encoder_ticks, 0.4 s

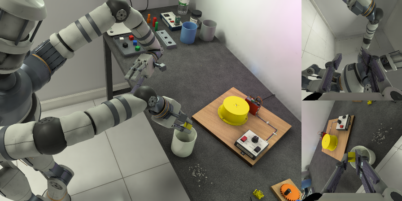R joints 131 -18 72 47 99 46 87, 569 222 144, 51 43 -74, -12 -82 -56, 19. L joints 157 40 -29 90 46 -111 104, 334 304 171, 0 -100 0, -18 0 98, 56. Torso joints 376. Camera 638 -401 876, -22 66 -72, 92 37 7
3534,1838,2866,2587,3170,2576,3037,19,3836,2503,1719,3076,2573,781,3235,56,376

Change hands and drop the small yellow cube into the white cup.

3533,1839,2866,2587,3170,2577,3037,44,3835,2503,1720,3076,2573,781,3235,56,376
